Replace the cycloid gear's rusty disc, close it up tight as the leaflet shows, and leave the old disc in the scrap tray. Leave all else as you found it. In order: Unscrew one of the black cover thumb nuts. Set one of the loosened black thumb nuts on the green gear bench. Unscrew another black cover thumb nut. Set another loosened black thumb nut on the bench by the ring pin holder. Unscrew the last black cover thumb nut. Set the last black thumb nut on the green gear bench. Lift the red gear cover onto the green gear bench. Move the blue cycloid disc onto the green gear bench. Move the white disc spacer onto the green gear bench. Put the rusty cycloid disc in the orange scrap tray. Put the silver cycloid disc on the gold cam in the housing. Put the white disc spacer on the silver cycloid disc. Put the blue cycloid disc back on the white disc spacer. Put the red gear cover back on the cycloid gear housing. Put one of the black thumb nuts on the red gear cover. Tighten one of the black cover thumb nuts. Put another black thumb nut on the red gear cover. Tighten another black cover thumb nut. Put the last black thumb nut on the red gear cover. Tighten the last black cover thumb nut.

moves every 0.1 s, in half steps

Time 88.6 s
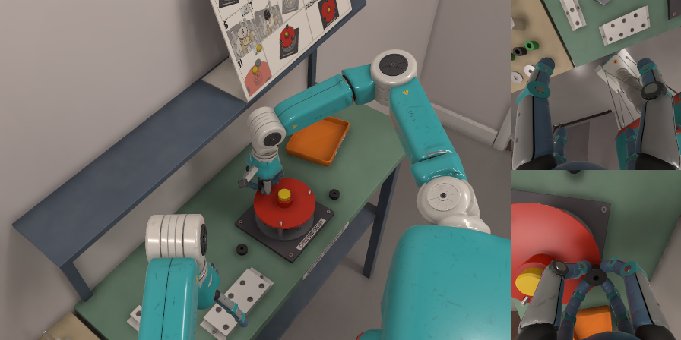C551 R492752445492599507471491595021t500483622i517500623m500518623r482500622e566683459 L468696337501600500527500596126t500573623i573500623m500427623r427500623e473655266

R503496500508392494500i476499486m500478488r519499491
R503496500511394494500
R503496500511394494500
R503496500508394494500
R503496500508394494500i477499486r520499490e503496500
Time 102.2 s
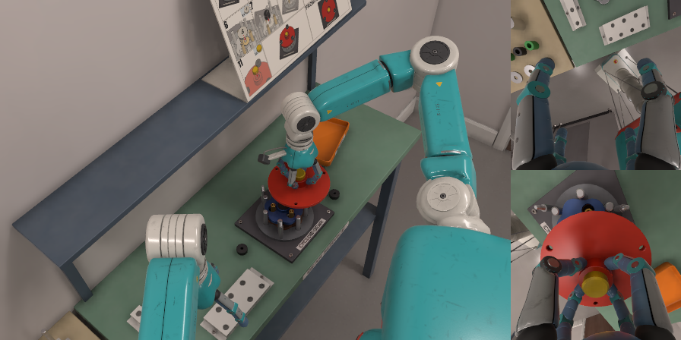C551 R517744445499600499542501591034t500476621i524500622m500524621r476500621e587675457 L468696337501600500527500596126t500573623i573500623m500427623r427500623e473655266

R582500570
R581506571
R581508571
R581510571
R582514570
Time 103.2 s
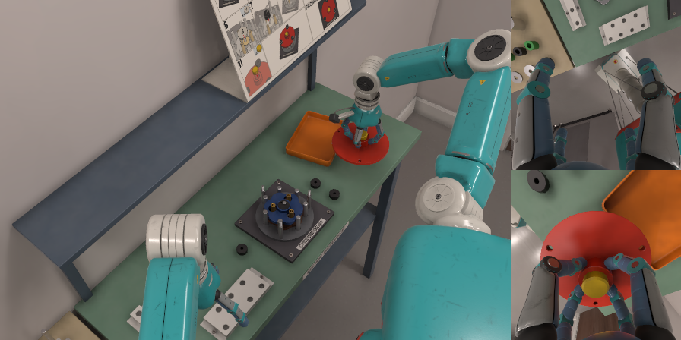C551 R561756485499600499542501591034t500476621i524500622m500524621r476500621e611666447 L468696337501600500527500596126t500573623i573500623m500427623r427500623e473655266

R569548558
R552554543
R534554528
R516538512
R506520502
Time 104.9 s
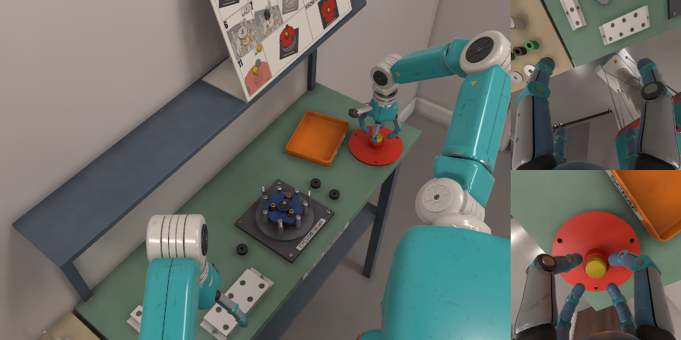C551 R573762495500600500542500591050t500468622i532500623m500532623r468500623e609667448 L468696336501600500527500596126t500573623i573500623m500427623r427500623e473655266

Rt500498501
R500498500i502500500
Rm500501500
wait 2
Rt500498501i503500501m500503501r496500501
Rt500488503i516500502m500512503r484500503
Rt500475503i540500498m500525503r461500499
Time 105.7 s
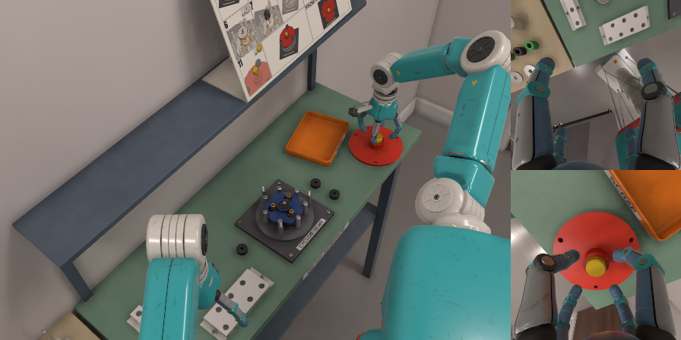C551 R573762495500600499542501591067t500460625i542500625m500540625r458500625e610667448 L468696336501600500527500596126t500573623i573500623m500427623r427500623e473655266

Rt500470500i552500489m500533500r451500492
Rt500475497i546500484m500528497r458500487
Rt500483497
Ri513500491m500508498r489500493
Rr491500493
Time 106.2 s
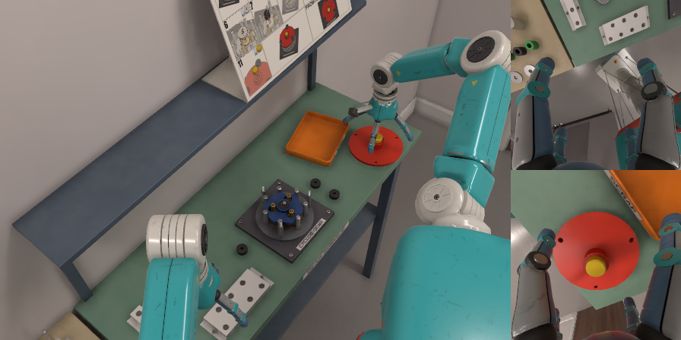C551 R573762495500600499542501591126t500428624i593500611m500571623r411500614e610667448 L468696336501600500527500596126t500573623i573500623m500427623r427500623e473655266

Ri503500498r493500494
R497494495t500509500m500491500
R489488488500502500500t500512500m500488500
R477482477500506500500t500511499m500489499
R459480461500508500500t500509499m500490499
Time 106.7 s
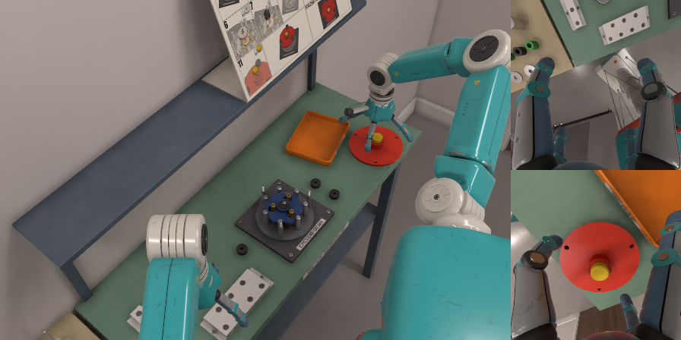C551 R569759491500600499545501589108t500439623i596500608m500561623r404500608e610666448 L468696336501600500527500596126t500573623i573500623m500427623r427500623e473655266

R446482450500510500500t500507500m500489500
R440484444500514500500t500506500m500488500e497504503
R435486440500516500500t500505500m500488500e495508506
R434486442500516500500t500506500m500488500
R435488440500516500500t500507500m500488500
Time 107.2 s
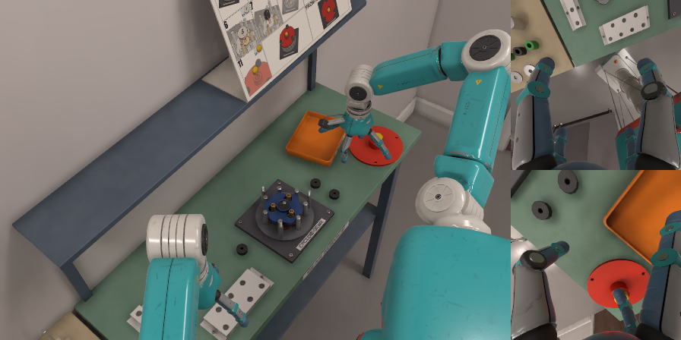C551 R551756476500600500556500583082t500449623i596500608m500544623r404500608e609666448 L468696336501600500527500596126t500573623i573500623m500427623r427500623e473655266

R434490439500516500500t500508500m500488500
R434490439500516500500t500508500m500488500
R434490439500518500500t500508500m500489500
R435492440500518500500t500511500m500495500
R435492440500518500500t500512500m500496500
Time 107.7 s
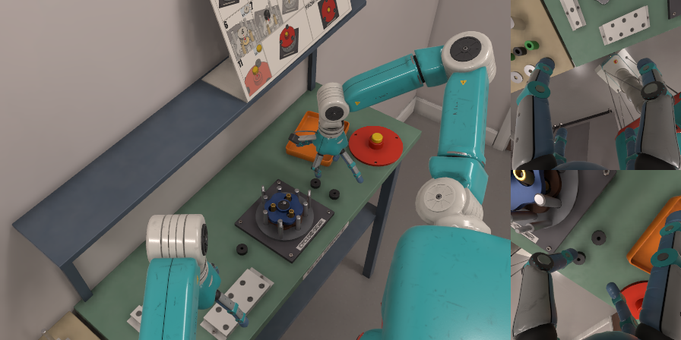C551 R533754459500600500569500573054t500462623i596500608m500530623r404500608e600670453 L468696336501600500527500596126t500573623i573500623m500427623r427500623e473655266

R435492440500516500500m500499500
R434494439499516501500t500505498i499500501m500489497r500500501
R434494439499516501500t500503500i499500500m500499500
R435496440500516500500t500507498m500491497r501500501
R437498442500514500500t500515495i498500502m500482492r505500504e427522510
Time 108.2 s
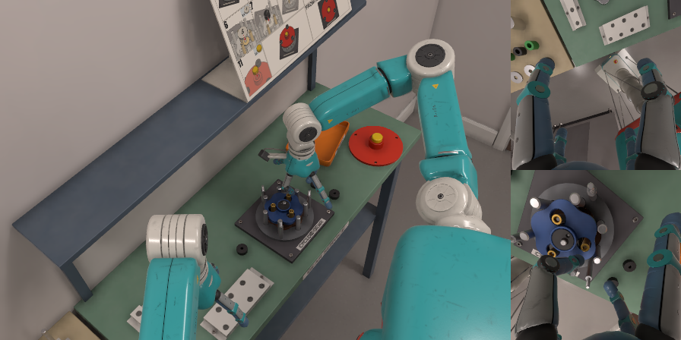C551 R516753444500600500578500562040t500471623i594500610m500525622r404500609e584678458 L468696336501600500527500596126t500573623i573500623m500427623r427500623e473655266

R441500446500512500500t500501500i502500498m500499500r501500500
R453502456501510501500t500496502m500509503r498500499
R470508471500506500500
R485506484i503500497
R495502493
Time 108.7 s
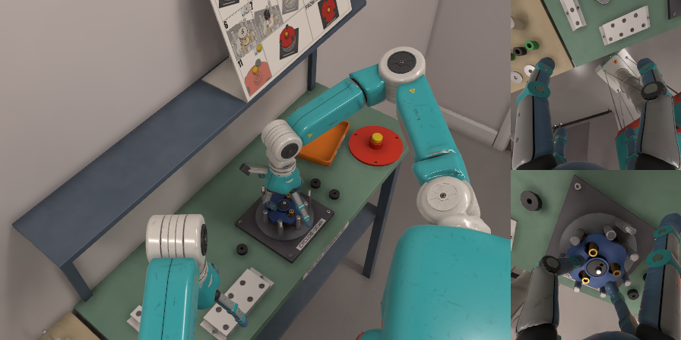C551 R504755433500600500583500556042t500472623i593500611m500528623r403500608e570682459 L468696336501600500527500596126t500573623i573500623m500427623r427500623e473655266

Rm500501500
hold
hold
R503506503501502501500
R502514504
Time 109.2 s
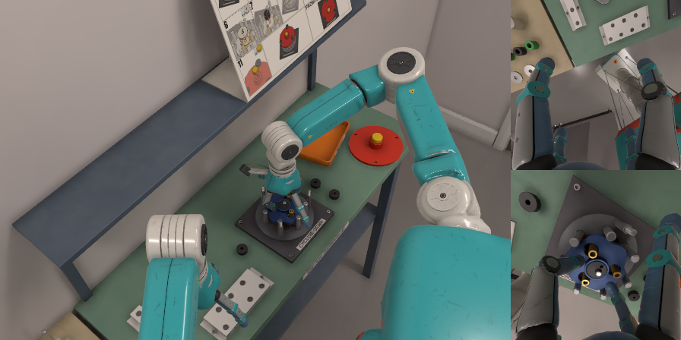C551 R505756434500600501583500556043t500472623i593500611m500528623r404500608e570683459 L468696336501600500527500596126t500573623i573500623m500427623r427500623e473655266

R503518503
R501518501499500501500
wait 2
R501500499
hold
Rt500504500m500497500
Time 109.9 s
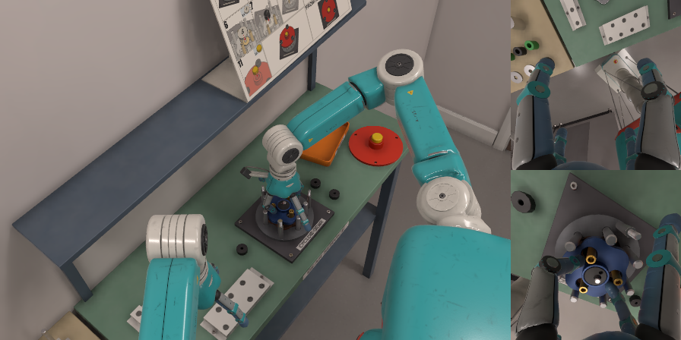C551 R504759434499600500583501556042t500472623i593500611m500528623r404500608e570684459 L468696336501600500527500596126t500573623i573500623m500427623r427500623e473655266

Rt500505500m500496500
hold
R503500500t500505500m500496500
Rt500505500m500501500
hold
Rt500505498m500493498r501500501
Rt500515492i501500499m500477489r504500504
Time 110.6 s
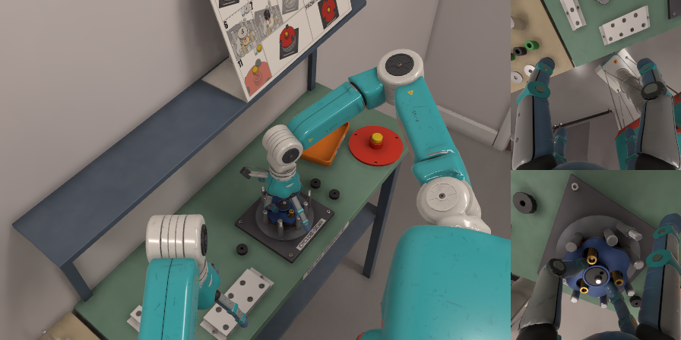C551 R504759434499600500583501556032t500479623i593500611m500525623r404500608e570684459 L468696336501600500527500596126t500573623i573500623m500427623r427500623e473655266

Rt500524485i498500502m500465479r505500504
Rt500525484i496500503m500465477r505500504
R503496500t500525484i495500504r505500504
R503488500i495500503r505500504
R503476500i495500503r505500504
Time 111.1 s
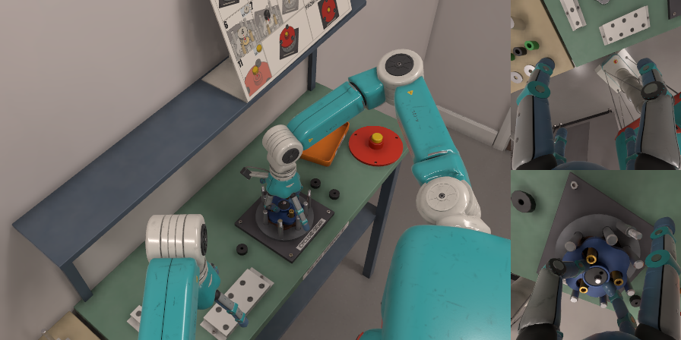C551 R504759434499600500583501556028t500480622i588500616m500522622r410500614e570684459 L468696337501600500527500596126t500573623i573500623m500427623r427500623e473655266

R501460501r506500504
R504450501i494500503
R513444509500506500500
R528446519500512500500i494500503r503500502
R552456535500518500500i494500503r504500502
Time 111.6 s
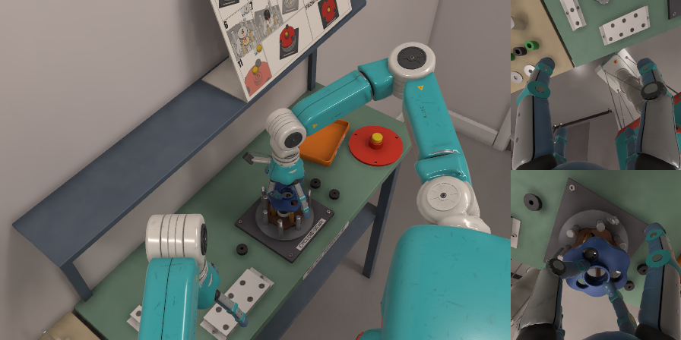C551 R508747436500600500586500552028t500480622i580500619m500522622r417500618e576679459 L468696337501600500527500596126t500573623i573500623m500427623r427500623e473655266

R571470549500522500500
R581488556500524500500
R583504557500526500500t500524485r502500501
R581516556501528499500r503500501
R580524555501528499500
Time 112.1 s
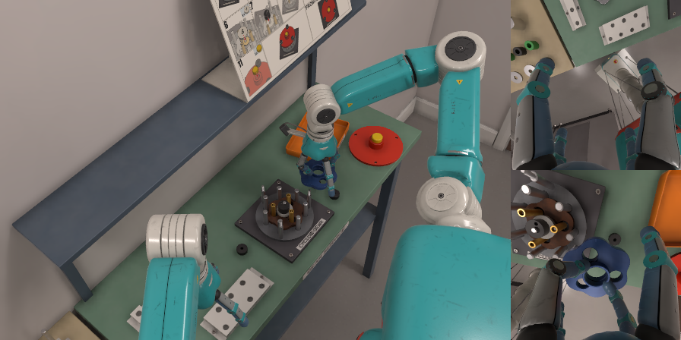C551 R529747452500600500595500530028t500480622i576500622m500522622r421500621e598670454 L468696337501600500527500596126t500573623i573500623m500427623r427500623e473655266

R577532552500528500500
R574542549500528500500r502500501
R568554544501526499500e523498489
R559564539501524499500
R540564524500520500500
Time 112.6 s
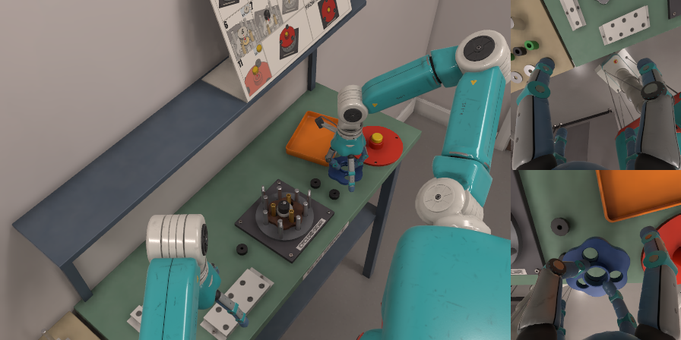C551 R547761465500600500600500505028t500480622i576500622m500522622r424500622e607668450 L468696337501600500527500596126t500573623i573500623m500427623r427500623e473655266

R525560514500514500500
R512540505500508500500
R503520500
R501506499
hold
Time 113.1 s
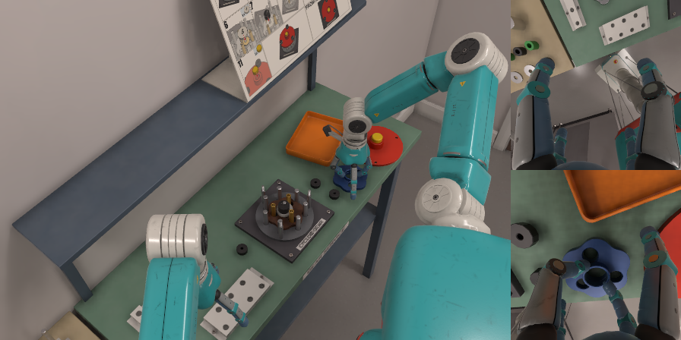C551 R551772467500600500600500498028t500481622i576500622m500522622r425500622e603670452 L468696336501600500527500596126t500573623i573500623m500427623r427500623e473655266

R501498499
hold
R501496499
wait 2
Rm500465476
R500498500t500521488m500469481
Rt500509496m500486494
Rt500499500m500500501
Rt500498500m500501500
Rt500497500m500502500
Rt500497500m500503500
Rt500493500i508500496m500506500r491500496
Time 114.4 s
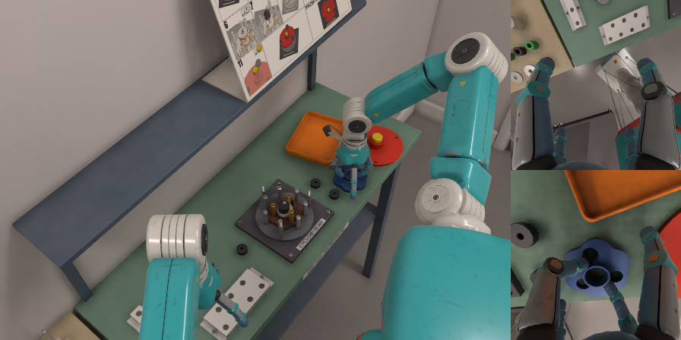C551 R551772467500600500600500498034t500477622i576500622m500525622r425500622e603670452 L468696336501600500527500596126t500573623i573500623m500427623r427500623e473655266

Rt500491501i513500492m500507501r487500493
Rt500491501i514500492m500507501r485500490
Rt500493501i513500491m500506501r489500492
Rt500495501m500505501r492500494
R503498500t500501500i506500495m500498500r494500495
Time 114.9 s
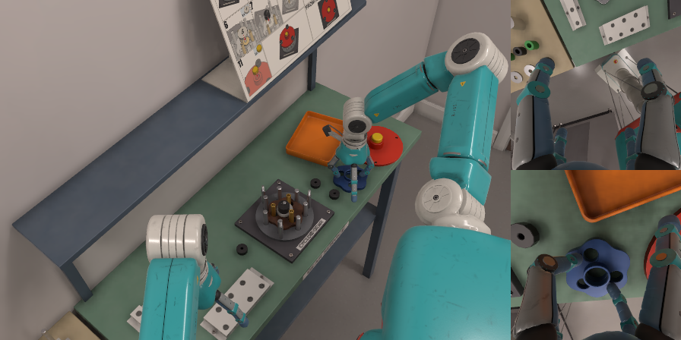C551 R550772467500600500600500498049t500468623i591500613m500531623r409500613e603670452 L468696336501600500527500596126t500573623i573500623m500427623r427500623e473655266

R503496500t500512497i501500499m500483495r499500499
R501490499t500523491i495500504m500469486r502500502
R499484499t500499501i502500499m500502501r497500497
R485468492500494500500m500511504r497500497
R466450484500486500500t500488504m500516505r496500496
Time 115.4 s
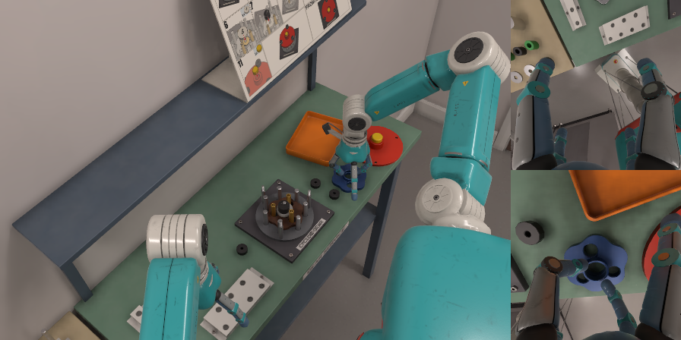C551 R549768466500600500600500500035t500474622i594500610m500523622r406500610e604669451 L468696336501600500527500596126t500573623i573500623m500427623r427500623e473655266

R444446469500476500500t500495501m500508502r498500498
R424452457500470500500t500499500m500502500
R413460447500466500500
R410466445500464500500
R413474442500464500500
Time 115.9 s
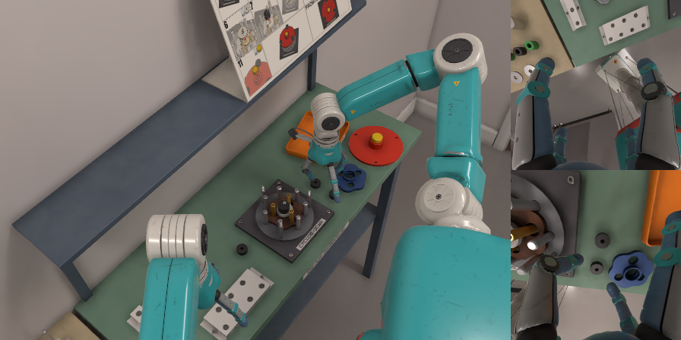C551 R531757456500600500597500524047t500470623i596500609m500530623r404500609e595673455 L468696336501600500527500596126t500573623i573500623m500427623r427500623e473655266

R412478436499464501500
R418486433499466501500
R424492433500470500500
R441500446500478500500e429522504
R464508463500486500500e452510500
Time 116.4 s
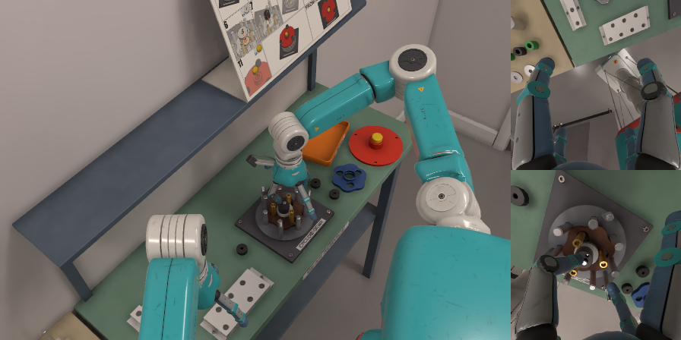C551 R507753437501600500584499555047t500470623i596500609m500530623r404500609e574681459 L468696336501600500527500596126t500573623i573500623m500427623r427500623e473655266

R483506480499492501500
hold
R503498500
hold
hold
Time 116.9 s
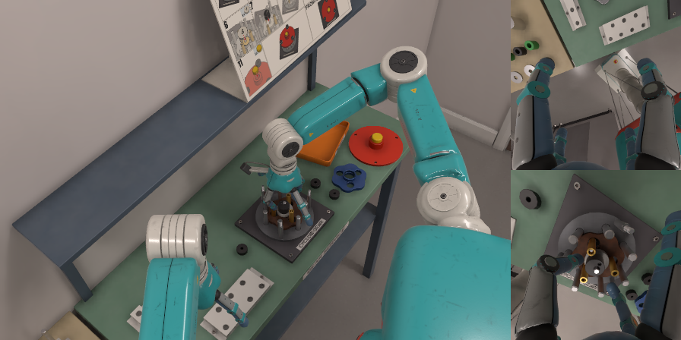C551 R505754434500600500582500558047t500470623i596500609m500530623r404500609e571682459 L468696336501600500527500596126t500573623i573500623m500427623r427500623e473655266

R503506500
R503518500501502501500
R503528500
R503532500
R500530500
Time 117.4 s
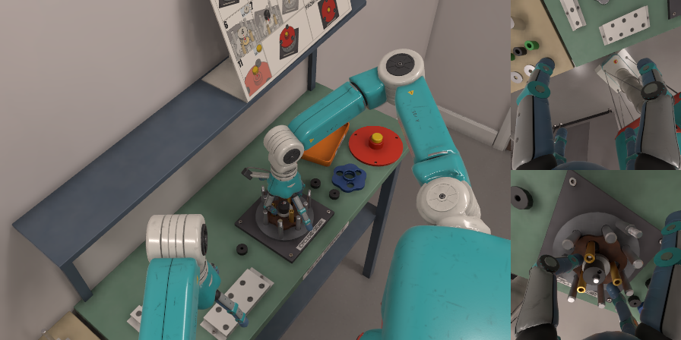C551 R505760434500600500582500557047t500470623i596500609m500530623r404500609e570684459 L468696336501600500527500596126t500573623i573500623m500427623r427500623e473655266

R503526500
R503514500
hold
R501498499
hold
Rt500502500m500497500
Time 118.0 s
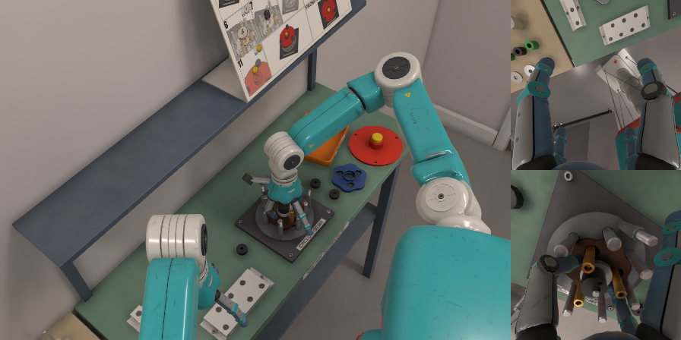C551 R505764434500600500582500557047t500470623i596500609m500530623r404500609e569686459 L468696336501600500527500596126t500573623i573500623m500427623r427500623e473655266

Rt500505500m500495500
Rm500495500
Rt500505500m500495500
Rt500503500m500495500
Rt500502499m500497499
Rt500507497i498500502m500490496r502500502
Rt500512495i495500504m500482492r504500504
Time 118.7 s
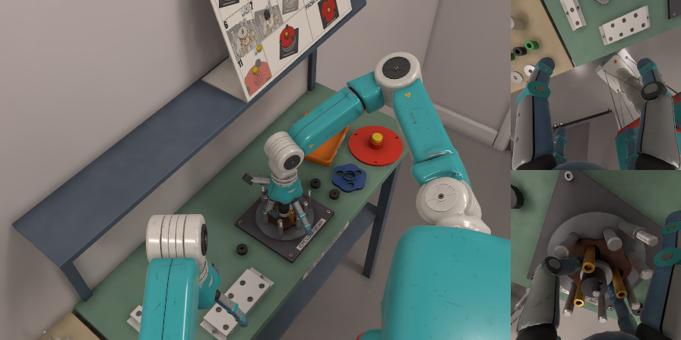C551 R505764434500600500582500557037t500474623i596500609m500525623r404500609e569686459 L468696336501600500527500596126t500573623i573500623m500427623r427500623e473655266

Rt500514494m500480491r505500504
R500492500t500514494i495500504r505500504
R500484500i495500504r505500504
R500474500i495500504r505500504
R503464500i494500504r506500504
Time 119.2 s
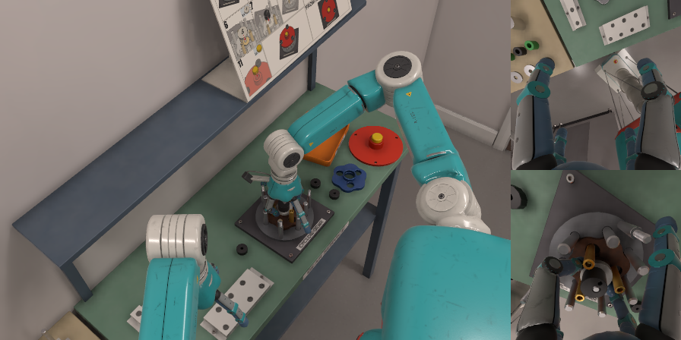C551 R505762434500600500582500557035t500475623i589500615m500524623r411500614e570685459 L468696336501600500527500596126t500573623i573500623m500427623r427500623e473655266

R501460501i494500504r506500504
R501460501i494500504
R512468516501504499500i494500503r505500503
R528476538501512499500
R549486556500520500500
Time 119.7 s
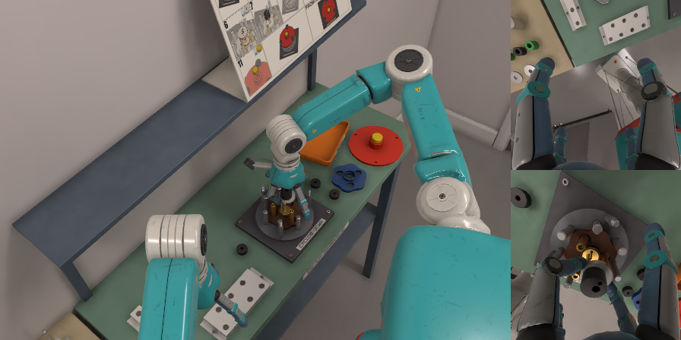C551 R507754437500600501584499555035t500475623i581500620m500524623r418500619e575681459 L468696336501600500527500596126t500573623i573500623m500427623r427500623e473655266

R570498569500528500500i497500501r502500501
R584508571500534500500i496500502
R588512567500536500500
R592516559500536500500r502500501
R594522554500536500500
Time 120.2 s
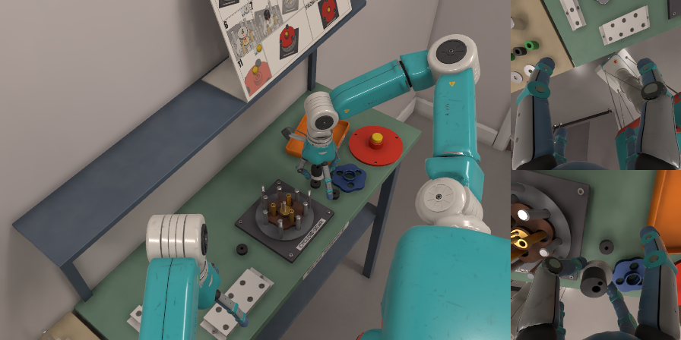C551 R530756457500600500597500525035t500475623i576500622m500524623r421500620e596673455 L468696337501600500527500596126t500573623i573500623m500427623r427500623e473655266

R595528546500534500500
R590532540500530500500
R568534525501522499500
R542532513501514499500
R519520506
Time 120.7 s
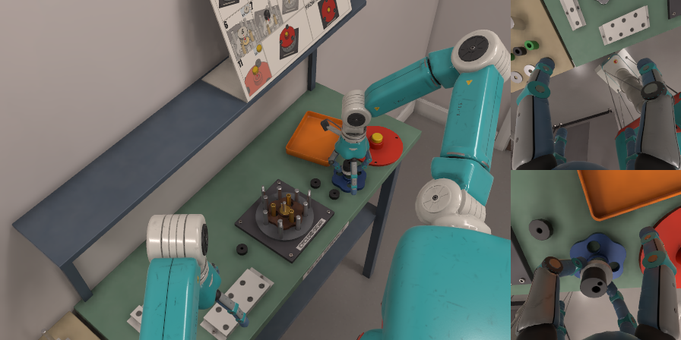C551 R550766466501600500600499500035t500475623i575500622m500524623r422500621e605668450 L468696336501600500527500596126t500573623i573500623m500427623r427500623e473655266

hold
R501496499500500500500
hold
hold
R500498500
hold
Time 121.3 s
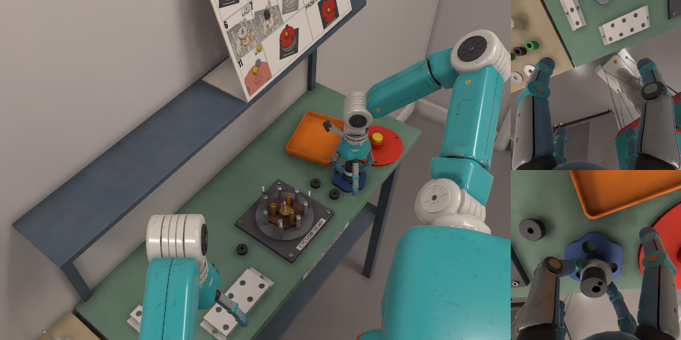C551 R551767466501600500600499500035t500475623i575500622m500524623r422500621e605668451 L468696336501600500527500596126t500573623i573500623m500427623r427500623e473655266

R500498500
hold
R500498500
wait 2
R498502496
R497510495
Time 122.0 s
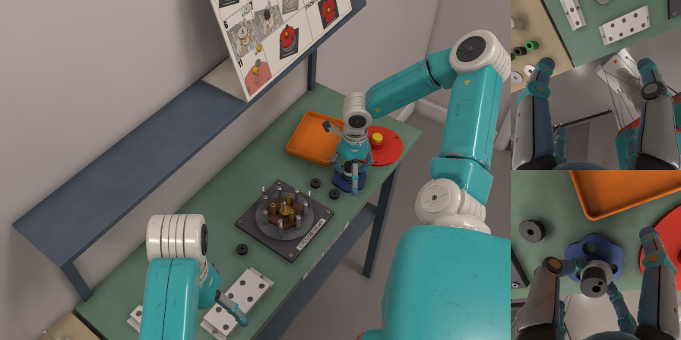C551 R550768466501600500600499500035t500475623i575500622m500524623r422500621e605668451 L468696336501600500527500596126t500573623i573500623m500427623r427500623e473655266

R498514496
R501512499
R501506499
hold
hold
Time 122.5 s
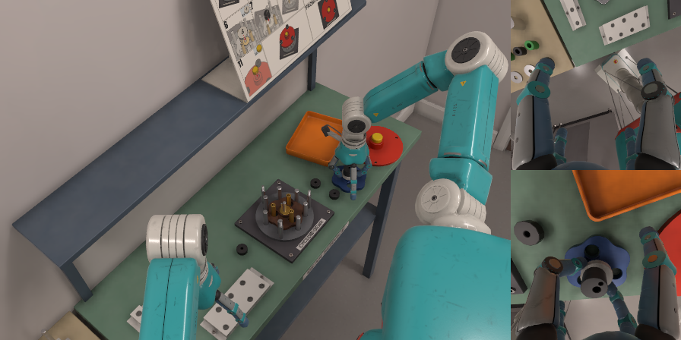C551 R550770466501600500600499500035t500476622i575500622m500524623r422500621e603670452 L468696336501600500527500596126t500573623i573500623m500427623r427500623e473655266

hold
R503500500t500507498m500490497
R503502500t500499500m500499500
Rt500498500m500501500
R501498499t500497500m500503500
R500486500t500497500m500504500
R500472497m500503500
R499458480t500499500i507500497m500503500r494500497
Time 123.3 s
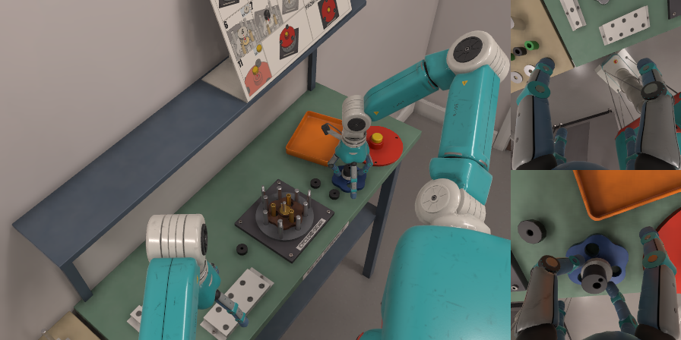C551 R550768466501600500600499500043t500471623i575500622m500528623r422500621e604669451 L468696336501600500527500596126t500573623i573500623m500427623r427500623e473655266

R492448461500498500500i512500494r489500494e523488486
R475442443499494501500t500499500i512500493r487500491
R457440430499488501500i509500494m500501500r491500493
R442446430500482500500
R425454437500476500500i510500492r495500496
